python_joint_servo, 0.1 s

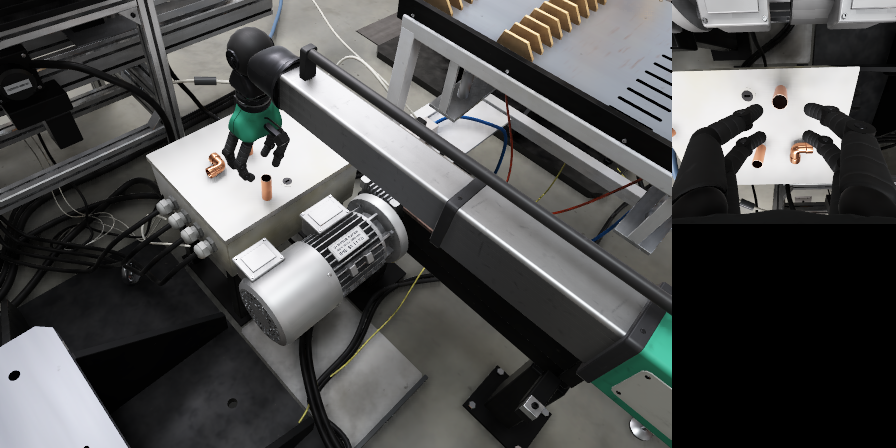R joints -1 194 282 0 -90 -89, 1007 16 91, 0 0 -100, 0 100 0, 45, tips 18 -31 146, 18 30 147, -18 30 147, -18 -30 147. Torso joints 427. Camera 473 386 759, 39 -46 -80, -68 -73 9
arm.servo_j([-0.016, 0.194, 0.282, 0.002, -1.568, -1.554])
arm.gripper.move(0.045)
arm.move_thumb(0.018, -0.031, 0.146)
arm.move_index(0.018, 0.030, 0.147)
arm.move_middle(-0.018, 0.030, 0.147)
arm.move_ring(-0.018, -0.030, 0.147)
torso.move(0.427)

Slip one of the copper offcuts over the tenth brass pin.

arm.servo_j([-0.014, 0.193, 0.282, 0.000, -1.569, -1.555])
arm.gripper.move(0.046)
arm.move_thumb(0.018, -0.031, 0.147)
